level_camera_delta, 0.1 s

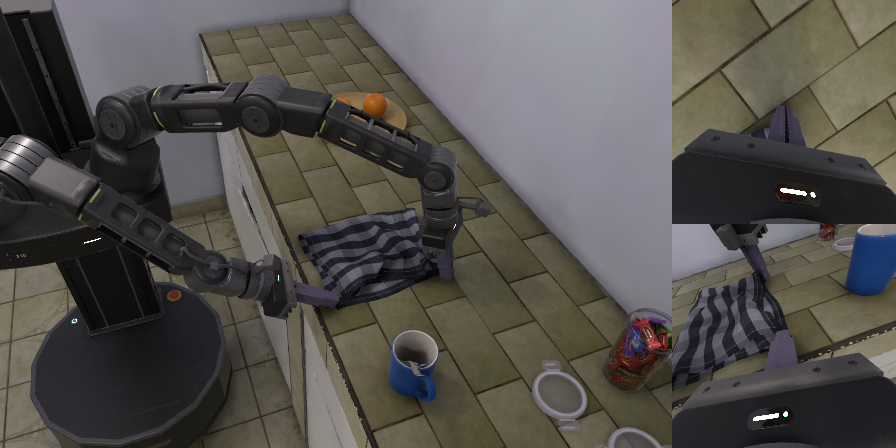R 9 860 669, 86 49 16, 18 -1 -98, 0. L 254 864 748, 21 97 -11, -47 0 -88, 2. Camera 879, 2 70 72, 100 -2 0

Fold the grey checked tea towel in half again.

R498505500500500501500 L502500500500500500498
